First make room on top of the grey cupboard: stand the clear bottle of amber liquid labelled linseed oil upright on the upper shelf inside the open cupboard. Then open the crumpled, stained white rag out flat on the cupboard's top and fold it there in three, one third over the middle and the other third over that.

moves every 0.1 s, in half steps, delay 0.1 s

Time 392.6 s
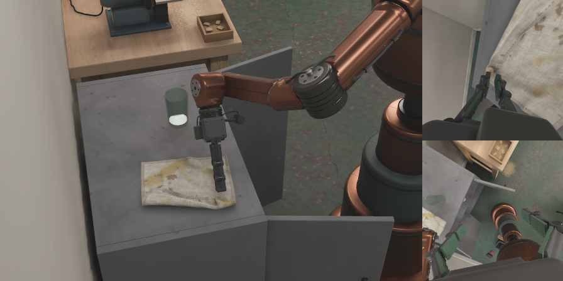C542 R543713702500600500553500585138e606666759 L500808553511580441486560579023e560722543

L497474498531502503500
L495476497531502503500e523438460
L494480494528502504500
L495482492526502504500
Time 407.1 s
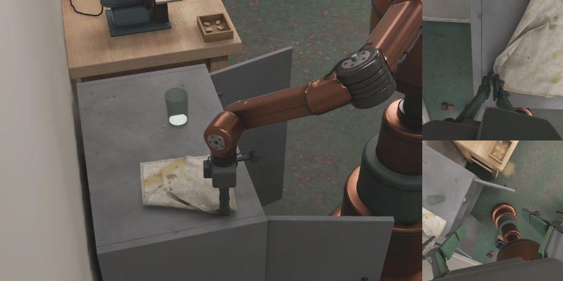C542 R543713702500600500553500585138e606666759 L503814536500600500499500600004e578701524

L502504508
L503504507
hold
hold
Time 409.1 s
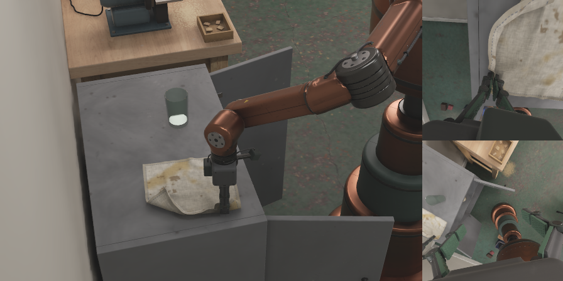C542 R543713702500600500553500585138e606666759 L503814538500600500498500600008e578701524

hold
hold
hold
hold
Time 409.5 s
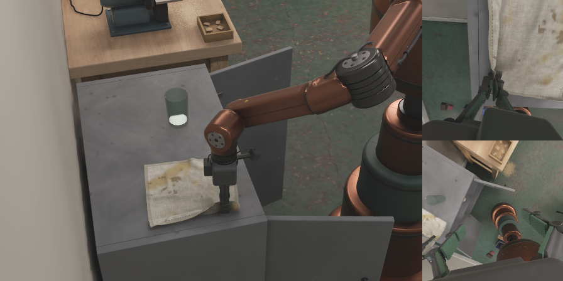C542 R543713702500600500553500585138e606666759 L502814538499600500499500600003e578701524

hold
hold
hold
hold
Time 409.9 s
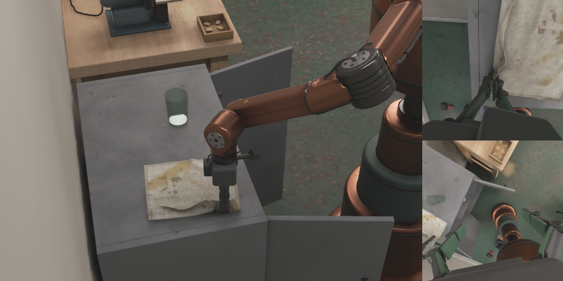C542 R543713702500600500553500585138e606666759 L503814538500600500498500600002e578701524

hold
hold
hold
hold
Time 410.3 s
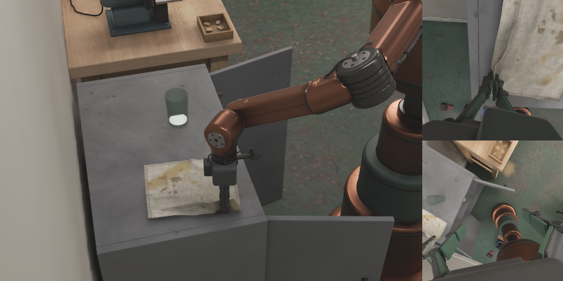C542 R543713702500600500553500585138e606666759 L503814538500600500498500600005e578701524

hold
hold
hold
hold
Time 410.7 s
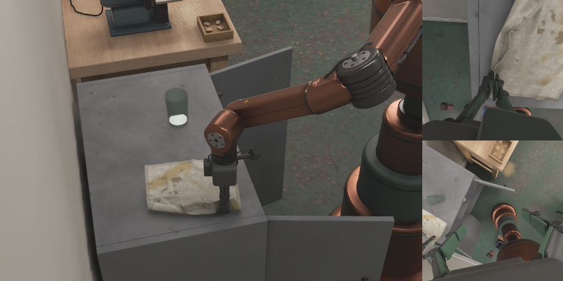C542 R543713702500600500553500585138e606666759 L503814538500600500498500600004e578701524

hold
hold
hold
hold
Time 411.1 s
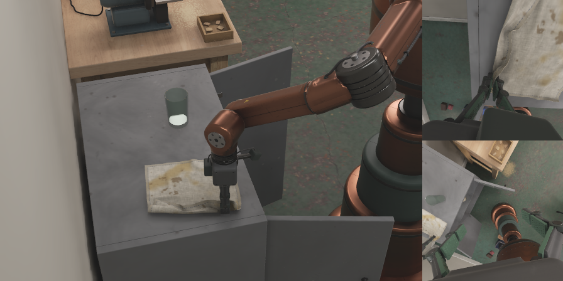C542 R543713702500600500553500585138e606666759 L503814538500600500498500600004e578701524

hold
hold
hold
hold
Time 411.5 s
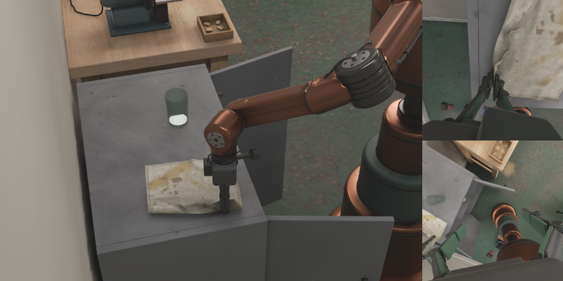C542 R543713702500600500553500585138e606666759 L503814538500600500498500600002e578701524

hold
hold
hold
hold
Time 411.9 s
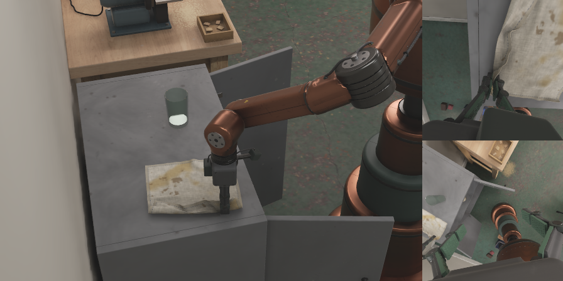C542 R543713702500600500553500585138e606666759 L503814538500600500498500600003e578701524

hold
hold
hold
hold
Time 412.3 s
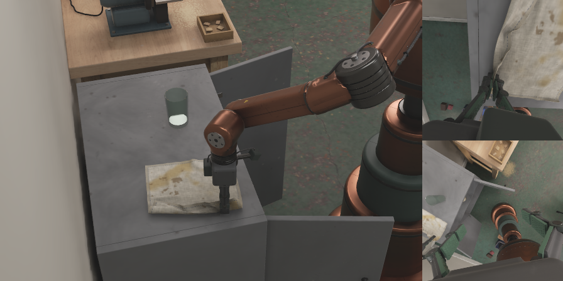C542 R543713702500600500553500585138e606666759 L503814538500600500498500600006e578701524

hold
hold
hold
hold
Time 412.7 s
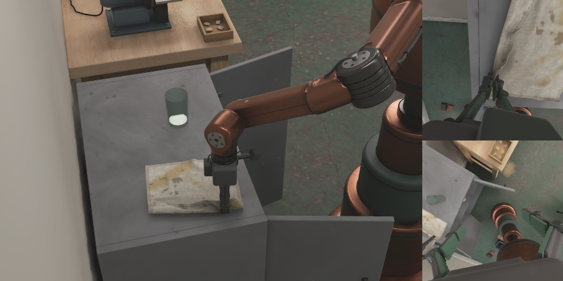C542 R543713702500600500553500585138e606666759 L503814538500600500498500600005e578701524

hold
hold
hold
hold
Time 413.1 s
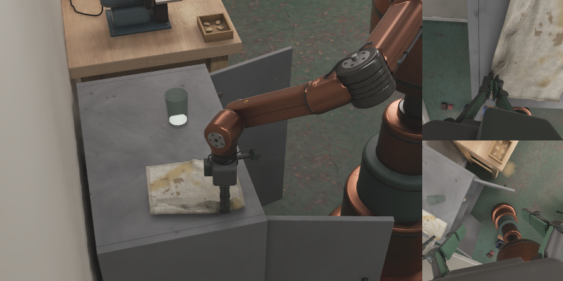C542 R543713702500600500553500585138e606666759 L503814538500600500498500600004e578701524

hold
hold
hold
hold
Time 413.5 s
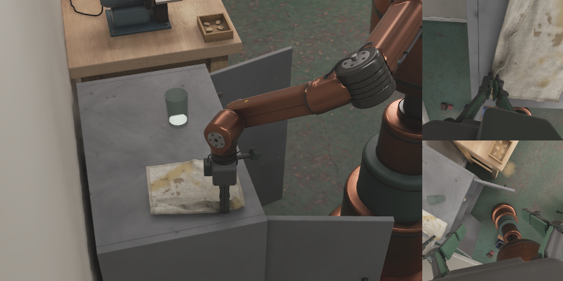C542 R543713702500600500553500585138e606666759 L503814538500600500498500600007e578701524

hold
hold
hold
hold
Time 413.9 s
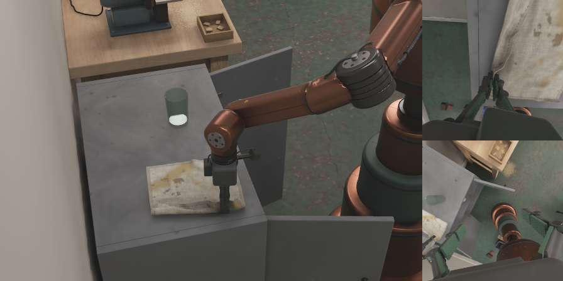C542 R543713702500600499553500585138e606666759 L503814538500600500498500600003e578701524

hold
hold
hold
hold
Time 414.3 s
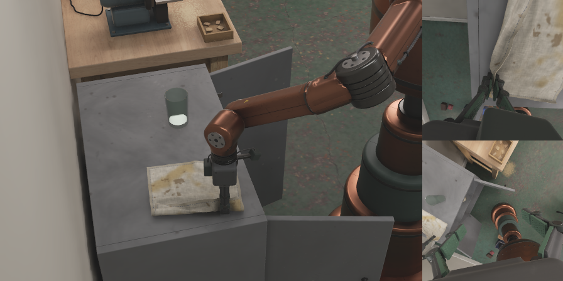C542 R543713702500600500553500585138e606666759 L503814538500600500498500600004e578701524

hold
hold
hold
hold
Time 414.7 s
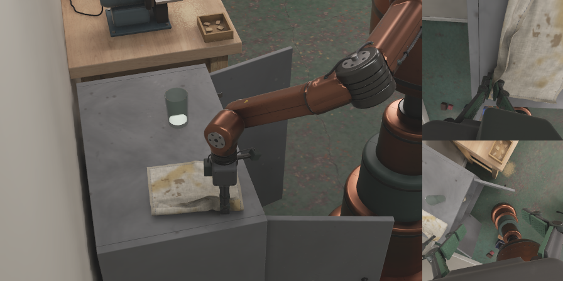C542 R543713702500600500553500585138e606666759 L503814538500600500498500600002e578701524

hold
hold
hold
hold
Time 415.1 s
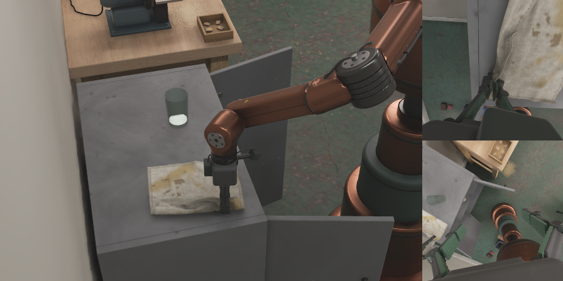C542 R543713702500600500553500585138e606666759 L503814538500600500498500600004e578701524

hold
hold
hold
hold
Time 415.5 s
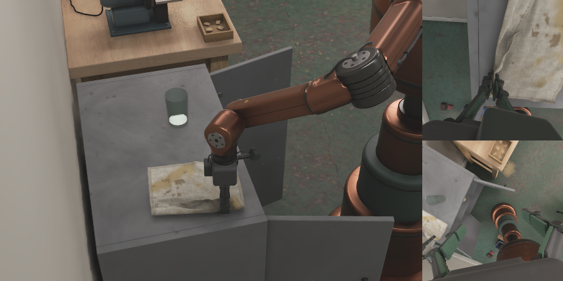C542 R543713702500600500553500585138e606666759 L503814538500600501498499600000e578701524

hold
hold
hold
hold
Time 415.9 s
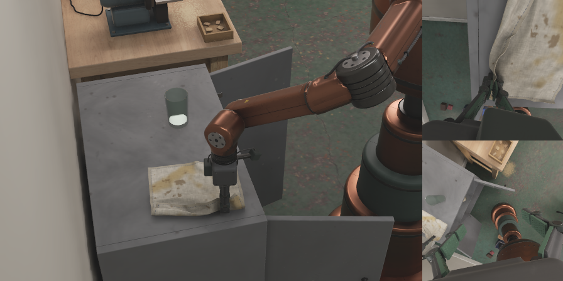C542 R543713702500600500553500585138e606666759 L503814538500600501498499600004e578701524

hold
hold
hold
hold
